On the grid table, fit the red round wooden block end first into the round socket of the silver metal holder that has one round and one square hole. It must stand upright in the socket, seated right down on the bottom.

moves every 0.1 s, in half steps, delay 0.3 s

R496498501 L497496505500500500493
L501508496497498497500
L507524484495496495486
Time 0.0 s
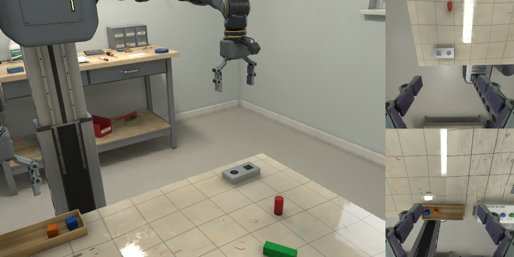C523 R407595385500600500414500449106e366560452 L530573495500600500414500449106e507505572

L516552461488490491500
L525578441482486486484
L530596425479482482500
R498500500 L534604418479480478490
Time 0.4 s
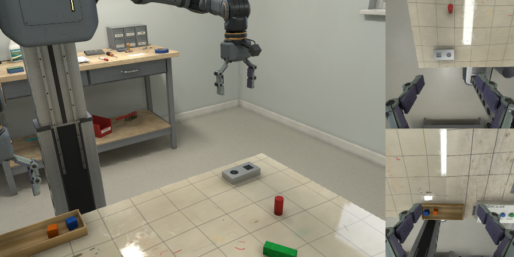C523 R406595385500600500414500449106e366560452 L532579491503600496416500446090e504519571

L536604416479480478500
L536604416478480476491
L536602418479480478500
L537602420476480477494
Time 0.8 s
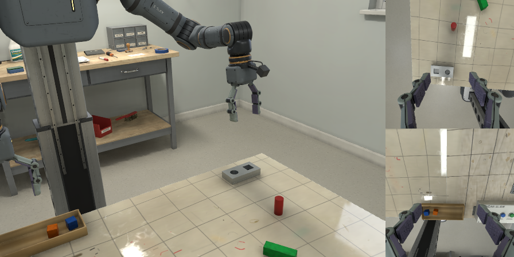C523 R407595385500600500414500449106e366561452 L538594479513598486422501438077e492546558

L537602420476480477500
L535600420476482477500
L530588427479484478500
L523570441482486484500
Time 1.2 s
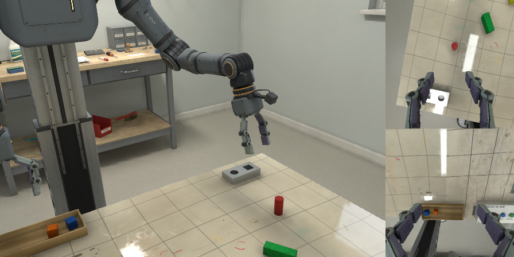C523 R407595385500600500414500449106e366561453 L546615463528593475431501428066e482558544

L514546462487490487500
L506522482
hold
hold
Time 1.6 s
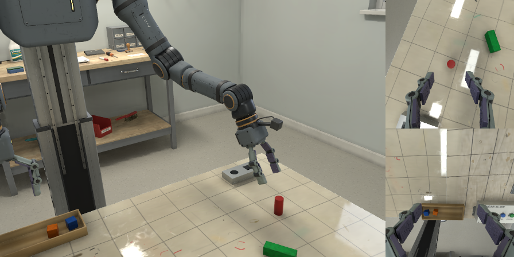C523 R407595385500600500414500449106e366561453 L550626453537588469436500423066e477561532

hold
hold
hold
hold
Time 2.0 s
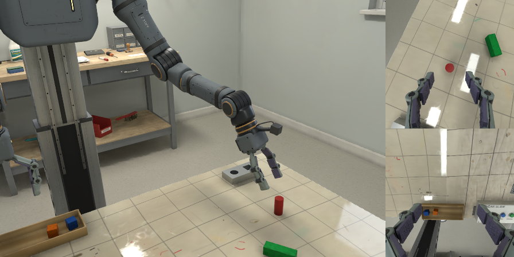C523 R406595385500600500414500449106e366561453 L550628453539587468437500423066e476561531

L497496503
hold
hold
hold
L498498500
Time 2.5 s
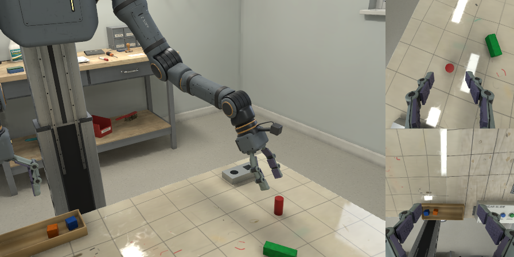C523 R407595385500600500414500449106e366561453 L550628453539587468437500423066e476561532

L503512495
L508528492
L513542487
L517546484500500500500
L515544484
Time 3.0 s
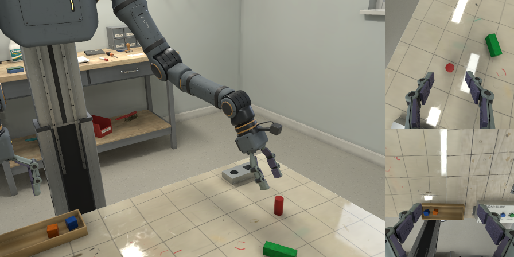C523 R406595385500600500414500449106e366561453 L551629452539587468437500423066e476561530

L515542486500500500484
L512534489
L508524492
L503512497
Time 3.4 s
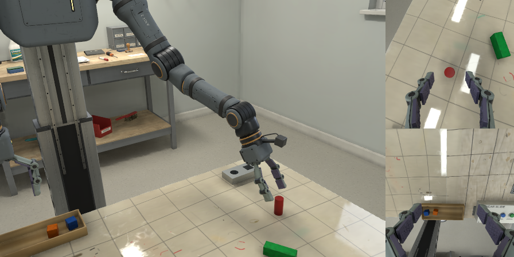C523 R407595385500600500414500449106e366561453 L554638449538587468437500423066e479557521

hold
hold
L499496502500500500460
L498496500500500500460
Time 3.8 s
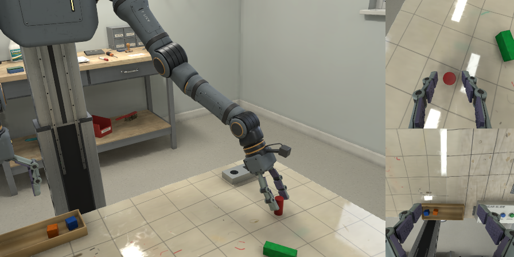C523 R407595385500600500414500449106e366561453 L556642448538587468437500423050e481554515

R498498500 L498496500500500500460
L496496501500500500466
hold
L497496503
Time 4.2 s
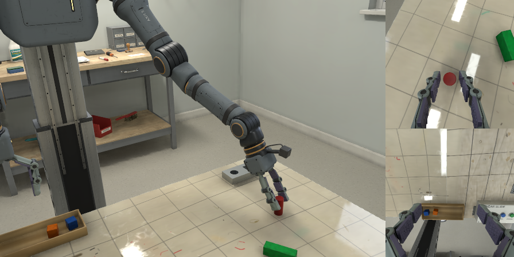C523 R407595385500600500414500449106e366561453 L556642448538587468436500423024e481553515

hold
hold
hold
hold
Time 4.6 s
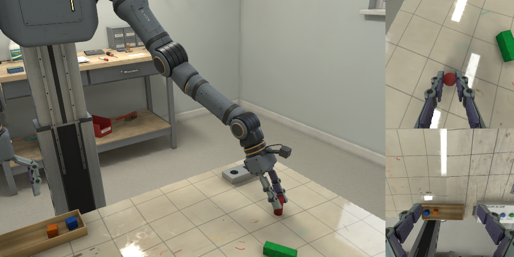C523 R407595385500600500414500449106e366561453 L556642448538587468436500423023e481553515

L497494503
hold
hold
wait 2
L495482505
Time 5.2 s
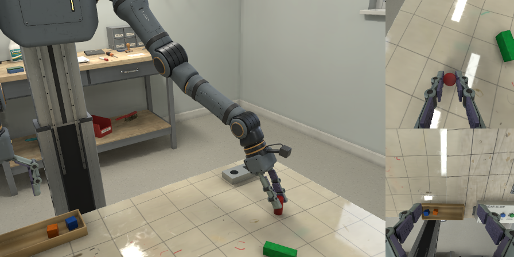C523 R407595385500600500414500449106e366561453 L556642448538587468436500423023e481554515

L494464512
L486438526
L477424542
L462432566
L454450587
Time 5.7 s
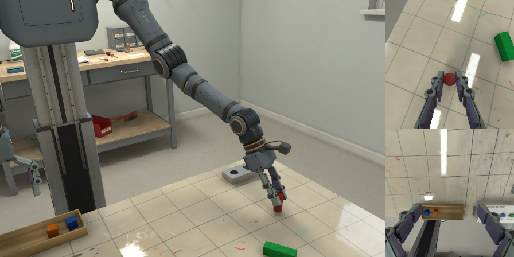C523 R407595385500600500414500449106e366561453 L555637450538587469437500423023e479557521

L447474601500500500500
L445488607
L441496610
L441500610
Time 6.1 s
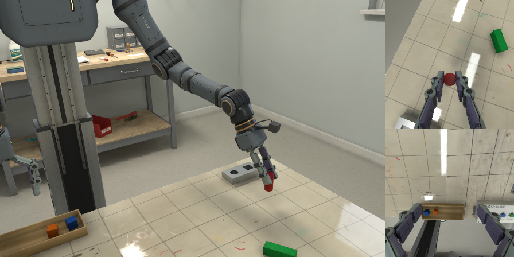C523 R406595385500600500414500449106e366561452 L547627465539587468437500423023e476562543

L442502604
L445504597
L449506588
L457510578
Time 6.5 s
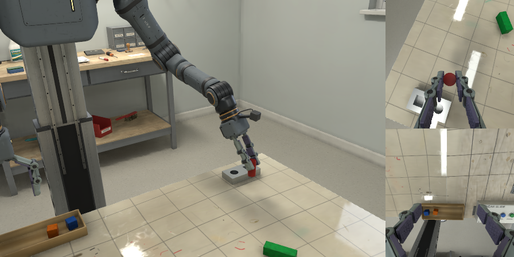C523 R407595385500600500414500449106e366560452 L539627481539587469437500423023e474557566

L467514559
L478514540
L486510520
hold
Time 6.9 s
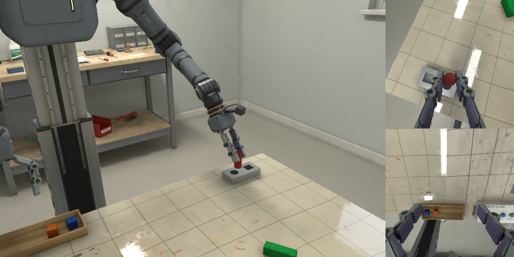C523 R407595385500600500414500449106e367560452 L531629495539587468437500423023e474549580

L497500503
hold
hold
hold
